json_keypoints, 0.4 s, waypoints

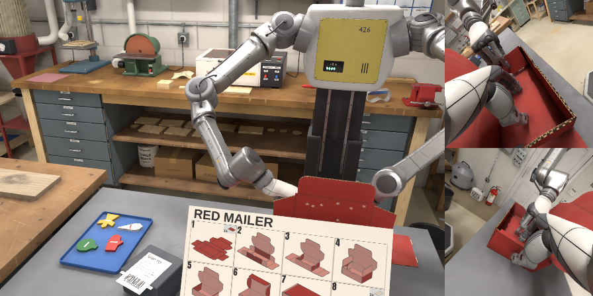R 540 -113 887, 1 20 -98, 0 98 20, 11, tips 15 32 134, 16 71 136, 7 46 80, -11 44 71. L 543 19 858, 0 -1 -100, -7 100 -1, 54, tips 13 -15 134, 24 -86 135, 7 -85 135, -11 -86 131. Base. Camera 1480 -56 1568, -86 -26 -43, -28 96 -1
{"right": {"points": [539.5, -136.4, 1004.7, 540.3, -127.6, 884.0, 540.2, -97.4, 890.2], "thumb": [15.5, 31.6, 133.8], "index": [16.0, 71.1, 135.7], "middle": [6.9, 46.4, 79.6], "ring": [-10.8, 43.6, 71.0]}, "left": {"points": [542.9, 19.8, 978.4, 539.9, 55.9, 858.2, 545.3, -17.9, 858.7], "thumb": [12.8, -15.4, 133.9], "index": [24.5, -85.6, 135.5], "middle": [6.8, -85.5, 135.2], "ring": [-11.2, -86.4, 131.1]}, "base": [0.0, 0.0, 0.000]}

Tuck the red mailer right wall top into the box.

{"right": {"points": [539.6, -117.3, 1002.5, 539.7, -121.3, 882.1, 539.4, -100.5, 883.2], "thumb": [15.9, 39.5, 132.3], "index": [17.6, 60.9, 132.9], "middle": [7.0, 46.8, 77.5], "ring": [-10.8, 43.5, 69.0]}, "left": {"points": [544.3, 22.0, 966.9, 540.8, 56.4, 846.6, 545.7, -14.8, 847.3], "thumb": [12.8, -17.9, 134.3], "index": [25.0, -86.3, 135.5], "middle": [6.8, -86.6, 135.8], "ring": [-11.3, -86.7, 131.1]}, "base": [0.3, 0.6, 0.000]}
